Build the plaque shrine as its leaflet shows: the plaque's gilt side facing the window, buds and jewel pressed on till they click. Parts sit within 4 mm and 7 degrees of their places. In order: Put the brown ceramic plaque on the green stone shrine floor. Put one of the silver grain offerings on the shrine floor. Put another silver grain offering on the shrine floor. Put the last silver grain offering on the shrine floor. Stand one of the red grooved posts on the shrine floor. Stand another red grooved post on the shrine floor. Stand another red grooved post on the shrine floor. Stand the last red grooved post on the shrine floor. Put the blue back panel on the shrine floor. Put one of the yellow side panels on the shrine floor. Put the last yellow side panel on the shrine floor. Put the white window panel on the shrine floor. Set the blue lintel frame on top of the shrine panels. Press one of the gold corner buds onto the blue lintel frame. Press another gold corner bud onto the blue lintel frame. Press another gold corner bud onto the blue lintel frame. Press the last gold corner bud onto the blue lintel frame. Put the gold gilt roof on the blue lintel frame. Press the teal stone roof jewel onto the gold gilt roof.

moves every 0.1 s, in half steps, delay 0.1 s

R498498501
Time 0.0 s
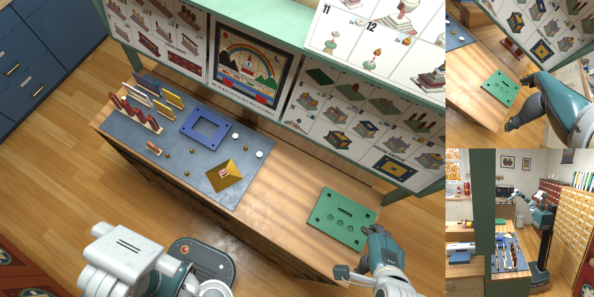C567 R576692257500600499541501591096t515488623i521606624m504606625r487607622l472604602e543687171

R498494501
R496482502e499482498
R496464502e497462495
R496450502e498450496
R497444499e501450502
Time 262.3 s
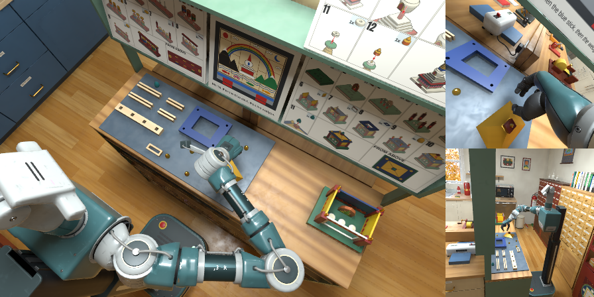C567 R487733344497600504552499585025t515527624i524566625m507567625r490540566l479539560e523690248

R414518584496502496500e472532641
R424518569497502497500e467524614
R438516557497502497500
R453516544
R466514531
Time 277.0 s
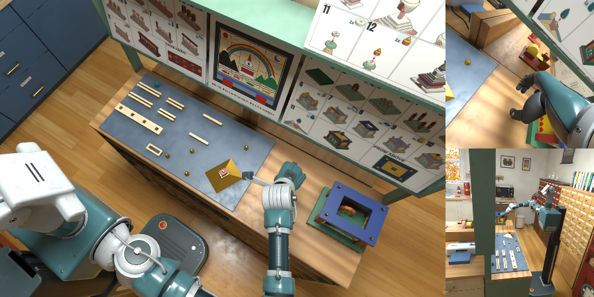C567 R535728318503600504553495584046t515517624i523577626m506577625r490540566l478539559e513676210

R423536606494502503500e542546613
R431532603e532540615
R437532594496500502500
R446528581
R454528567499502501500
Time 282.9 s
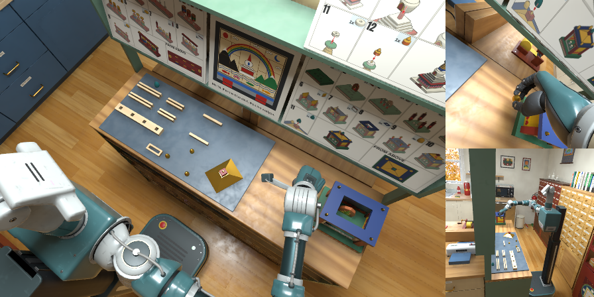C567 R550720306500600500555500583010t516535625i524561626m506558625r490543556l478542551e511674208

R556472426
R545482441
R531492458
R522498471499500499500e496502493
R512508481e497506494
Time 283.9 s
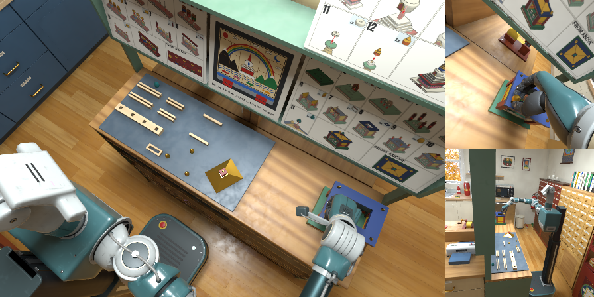C567 R567716286500600500555500584010t516535625i524561626m506558625r490543556l478542551e506671200

hold
R496500499
hold
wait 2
R497500500
R497504497
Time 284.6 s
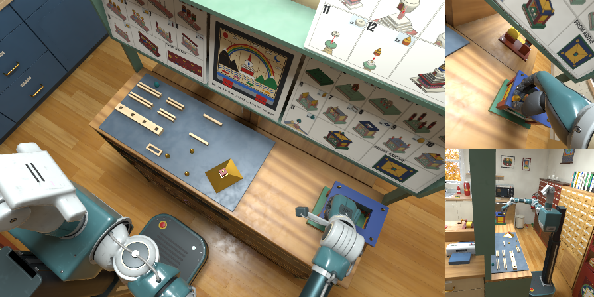C567 R567717286500600500555500584010t516535625i524561626m506558625r490543556l478542551e506671200

R498506493499500499500
R497504494
R497502497
R497502500
R497504500
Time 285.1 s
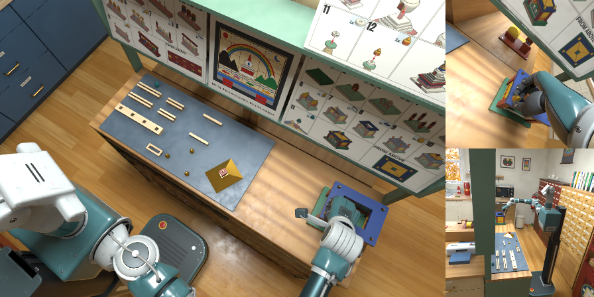C567 R567718285500600499555501584010t516535625i524561626m506558625r490543556l478542551e505671199

R497506500
R497508500
R497508500
R496508499
R496508499
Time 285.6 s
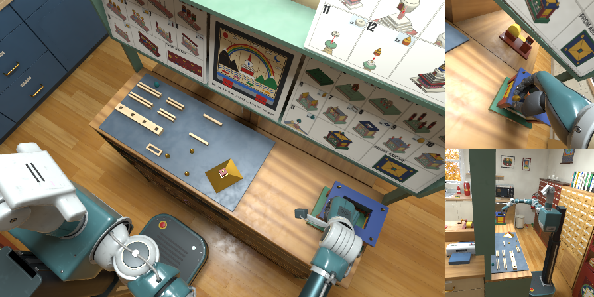C567 R568720285500600499555501584010t516535625i524561626m506558625r490543556l478542551e505671199

R496508499
R497498500
hold
hold
hold
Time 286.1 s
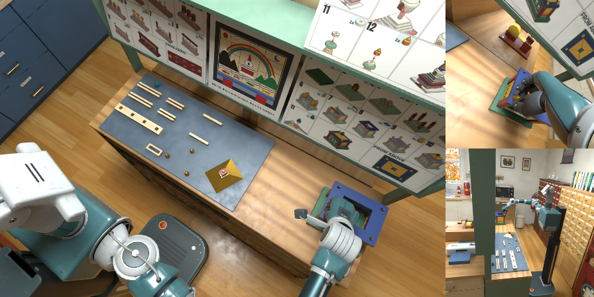C567 R568720285500600499555501584010t516535625i524561626m506558625r490543556l478542551e505671199

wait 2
R496498499t501505498i499497499m500499499
Rt501500500i500499500m500499500
Rt500499500i500501500m500501500
Rt500499500i500502500m500502500
Rt500498500i500503500m500503500
Rt500497500i500503500m500503500
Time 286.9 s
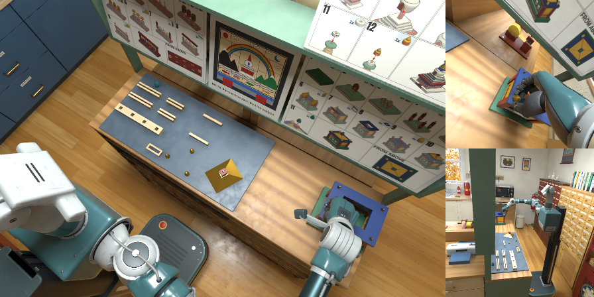C567 R567720285500600499555501584013t516533625i524562626m506560625r490543556l478542551e505671199

Rt500492500i500509500m500509500r500500503l501498502
Rt500490499i499510499m500511500r500499504l501497503
Rm500508500r500498507l501498505
Rt500496500i499502500l500499503
Rr500500504l500500502
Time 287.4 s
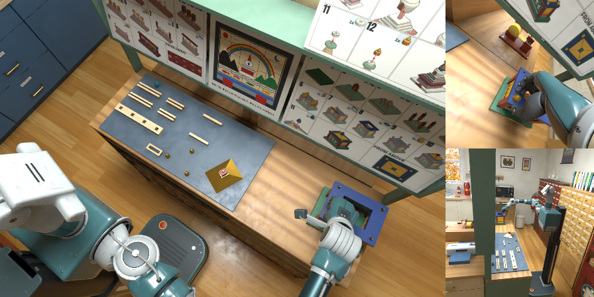C567 R567720285500600499555501584034t515523624i524573625m506571625r490541561l479539555e505671199

Rr500500502l500500502
R497490500i500499500r500500502
R496478502r500500502l500500502
R488474507r500500502l500500502
R474482519500498500500
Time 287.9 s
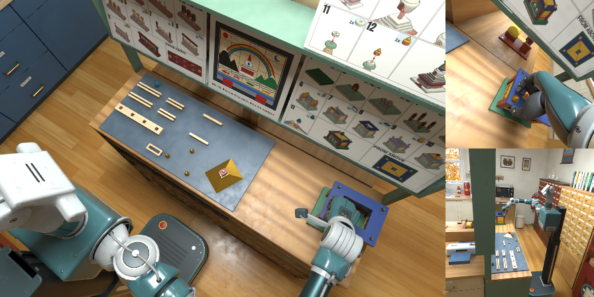C567 R567718285500600499555501584034t515522625i523572625m506571625r490541565l478539558e505671199

R460494531500496500500
R450502541500492500500
R438508552500488500500
R426514562500484500500
R412518574500480500500
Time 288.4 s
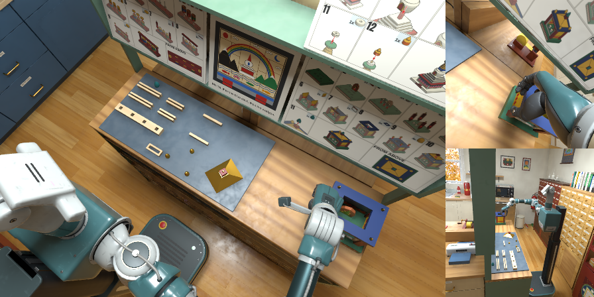C567 R556718295500600499549501587034t515522625i523572625m506571625r490541566l478539559e507671201

R402522581500476500500
R395526586500472500500
R391528584501468501500
R388526582501466501500
R387526577500466500500
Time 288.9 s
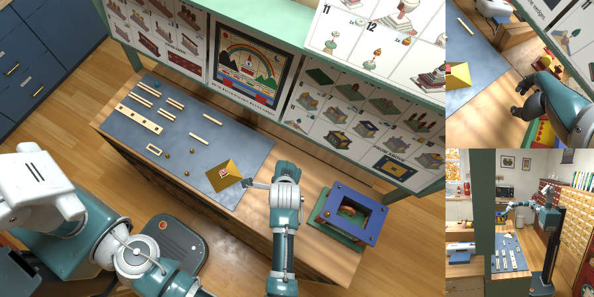C567 R530724316500600499527501596034t515522625i523572625m506571625r490541566l478539559e513676210

R384526575500466500500e530528564
R382528570501466501500e528526570
R380526566501466501500
R378526563501468501500
R376526559500468500500
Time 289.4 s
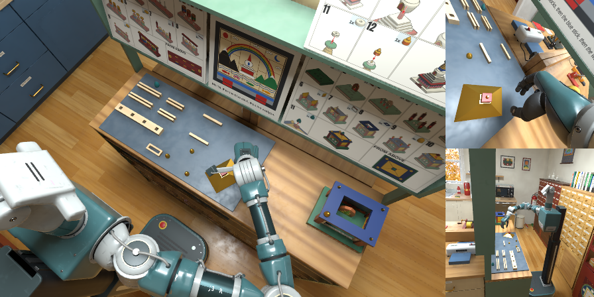C567 R500731334500600499496501600034t515522625i523572625m506571625r490541566l478539559e521683229

R376528554500470500500
R381526551501472501500e504534592
R391526546501478501500
R405522540501482499500
R420522532500486500500
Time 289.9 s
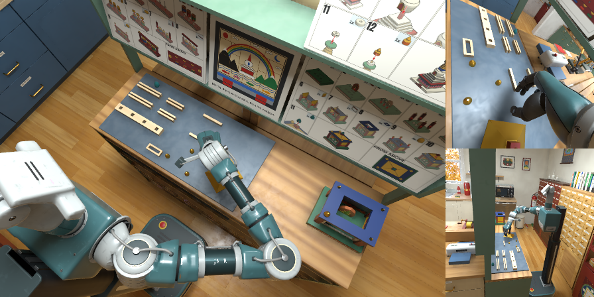C567 R470739348500600500473500596034t515522625i523572625m506571625r490541566l478539559e522693254

R439518525501490501500
R455516516
R468512511500498500500
R476512508
R483512506
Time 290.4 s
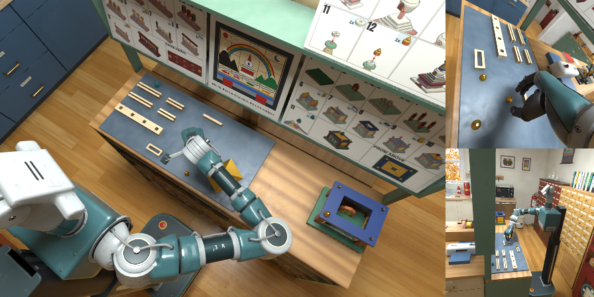C567 R458743353500600500467500594034t515522625i523572625m506571625r490541566l478539559e520699267

R492510503
R497508500
hold
R497502500
hold
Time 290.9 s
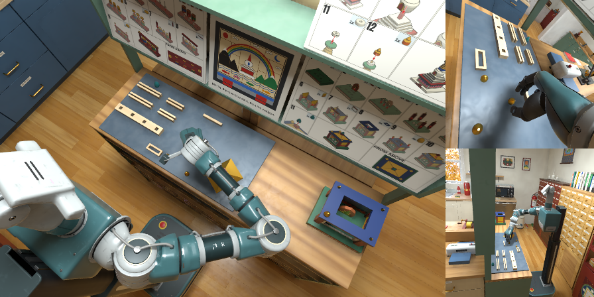C567 R457745353500600500467500594034t515522625i523572625m506571625r490541566l478539559e519701268

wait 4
R499500499
hold
hold
hold
R497514500
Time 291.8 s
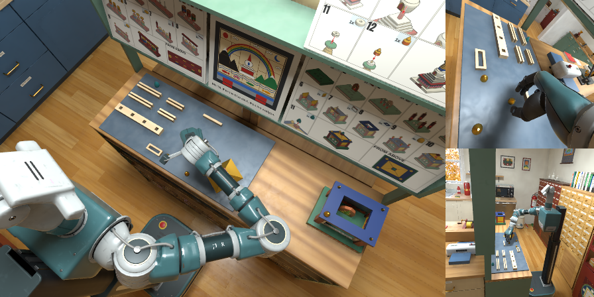C567 R457745353500600500467500594034t515522625i523572625m506571625r490541566l478539559e519701268

R497528503
R499530501
R497524500
R497516500501500499500
R497510500
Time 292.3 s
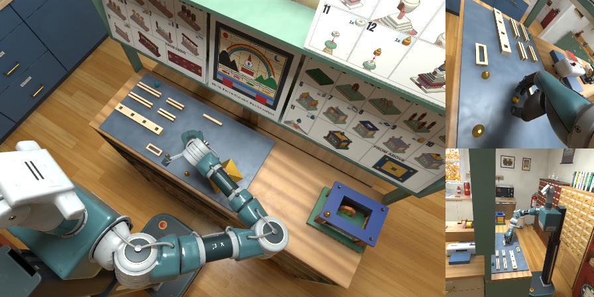C567 R457751354500600500467500594034t515522625i523572625m506571625r490541566l478539559e518704268

R497506500
hold
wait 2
R497500500t500507499i500495500m500495500
R497502500
Rt500506500i500495500
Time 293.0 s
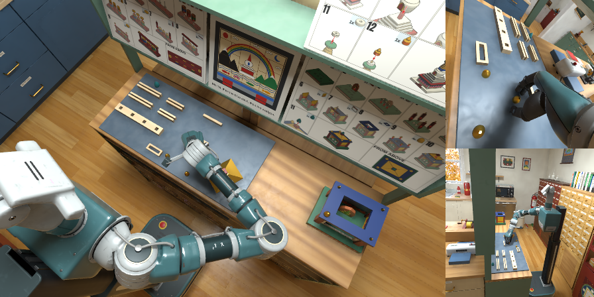C567 R457752354500600500467500594033t515523625i523571625m506570625r490541566l478539559e518705268

Rt500504500i500495500m500495500
Ri500495500m500495500
Rt500505500i500495500
Rt500505500i500495500m500495500
Rt500505500i500495500m500495500
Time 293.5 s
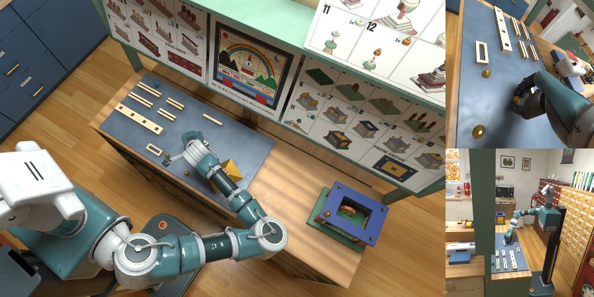C567 R457752354500600500466500594018t515529625i523563625m506562625r490541566l478539559e518705268

Rt500506500i500495500m500495500
Rt500502500i500499500m500495500
Rt500505498i500498499m500499499
Rt500510497i499496498m500498498r500500498l501500499
Rt500512496i499495498m499498498r500500497l501500497
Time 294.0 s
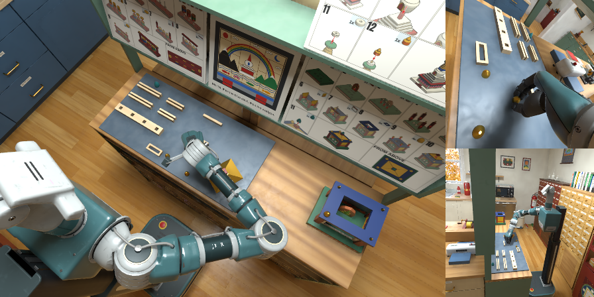C567 R457752354500600500466500594013t515531625i524559626m507557626r490541566l478539559e518705268

Rm499497499
R497498500t501510497r500500497
R499486499m500496499r500500497l501501498e506486500
R500472497m500496498l501501498
R505460494r500500497l500501498
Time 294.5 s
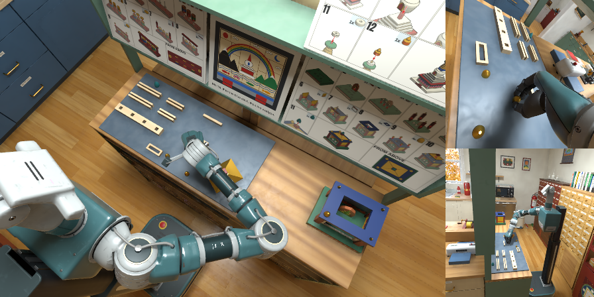C567 R457752354500600500466500594011t515533624i524559625m506558625r490541562l479539556e518704268

R515454490
R530452479500502500500r500500497l500500498
R547452467500506500500
R568452454500510500500
R585452445500514500500r499501498l500501499
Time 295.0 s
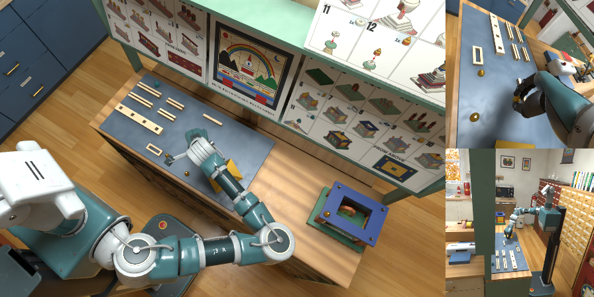C567 R463740350500600500468500595010t515533624i524559625m506558625r490541558l479540553e521697261

R598456436500518500500
R607462433500520500500
R611466428499522499500r500501499l500501499
R612468430499524499500
R612470430499524499500
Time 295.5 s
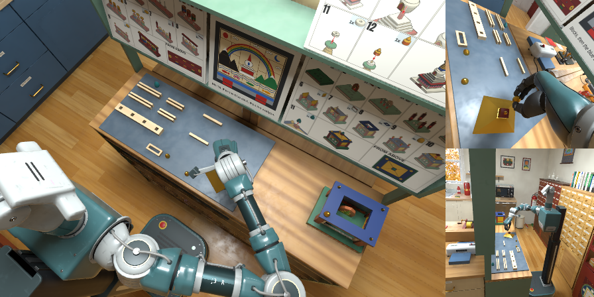C567 R490730334500600500484500599010t515533624i524559625m506558625r490542557l478541551e521685233

R612472427500524500500
R612470427500526500500
R612470427500528500500
R611470428499528499500
R611470428499526499500
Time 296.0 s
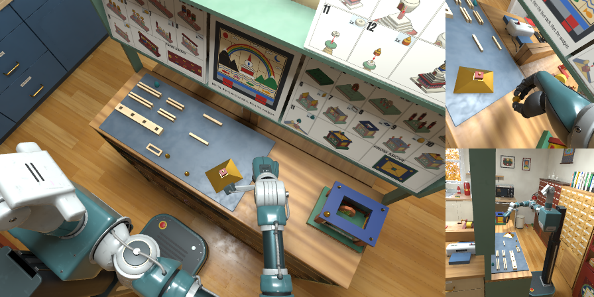C567 R520722315500600501507499600010t515533624i524559625m506558625r490542556l478542551e513675209

R611470428499526499500
R612470427500526500500e482492472
R612470427500526500500
R612468430500526500500
R611470428499524499500
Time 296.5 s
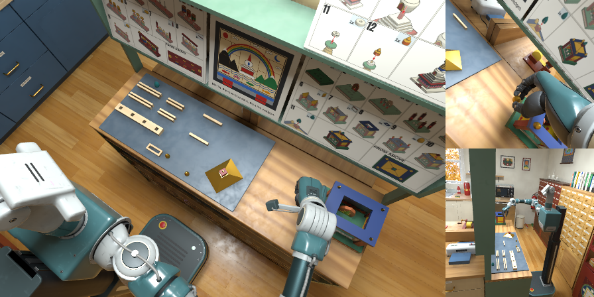C567 R550715297500600500530500595010t515533624i524559625m506558625r490542556l478542551e507671201

R611472428499522499500
R607476430499520499500
R604480433499520499500
R593488439499516499500
R579496448499512499500
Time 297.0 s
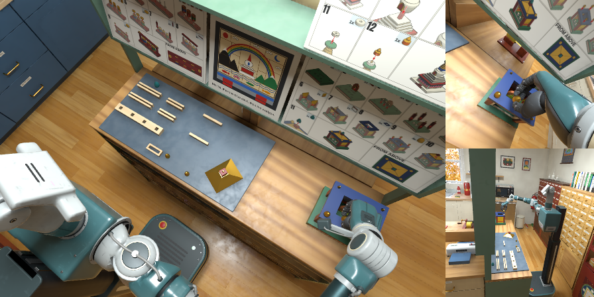C567 R579708279499600500548500588010t515533624i524559625m506558625r490542556l478542551e509672203

R561506461500508497500
R544512470500506497500
R530518479
R521520484
R512524490t501508498i499494498r500501499
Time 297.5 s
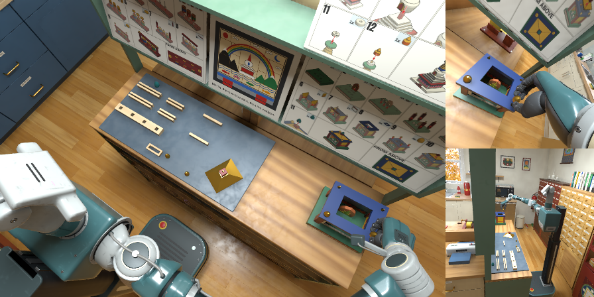C567 R595710269500600500554500584010t515533624i524559625m506558625r490542556l478542551e512674209

R505524494
R500520497
R497514500
hold
hold
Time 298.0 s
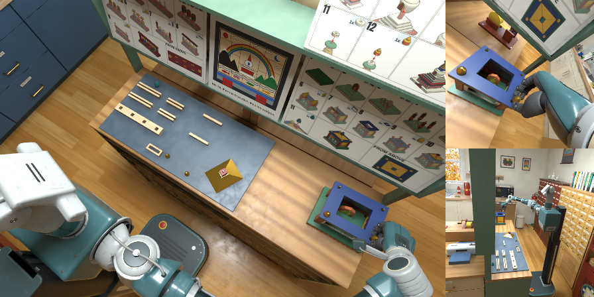C567 R597716267500600500554500584010t515533624i524559625m506558625r490543556l478542551e513675210

R497498500
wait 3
R496500499
R494504497
R494506497
R494504497
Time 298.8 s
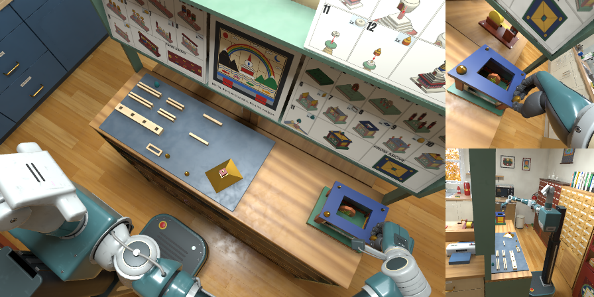C567 R597717267500600500554500584010t515533624i524559625m506558625r490543556l478542551e513675210

R496502499
R497504500
R497506500
R496506502
R496506499
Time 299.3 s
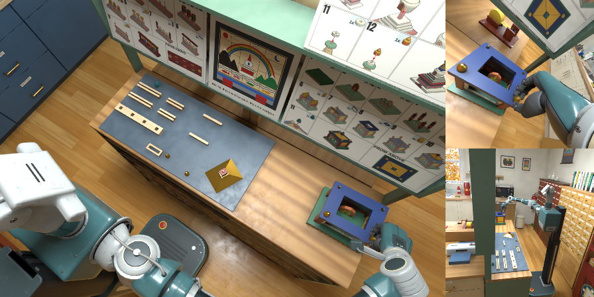C567 R597719267500600500554500584010t515533624i524559625m506558625r490543556l478542551e513675210

R496508499
R496508499
R496508499499500501500
R497498500500500500500
R497496500
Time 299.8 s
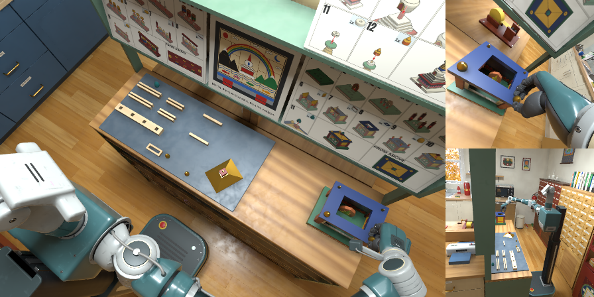C567 R597720267500600500554500584010t515533624i524558625m506558625r490543556l478542551e513675210

hold
hold
hold
hold
R497498500499500501500t500505499i499496499m500498499
Rt500501500i500499500m500499500
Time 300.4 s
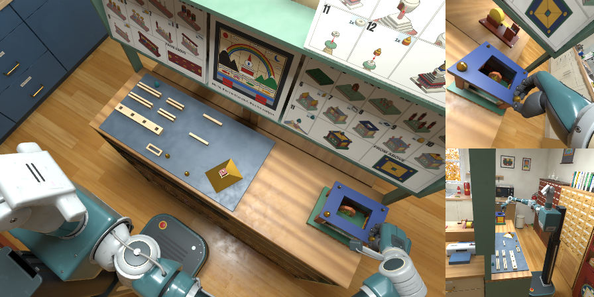C567 R597720267500600500554500584010t515533624i524559625m506558625r490543556l478542551e513675209

Rt500499500i500501500m500501500
R496498499t500499500i500502500m500502500
Rt500498500i500502500m500503500
Rt500497500i500503500m500503500
Rt500493500i500508500m500508500r500498502l500499502
Rt500492500i500510500m500510501r500499503l500499503
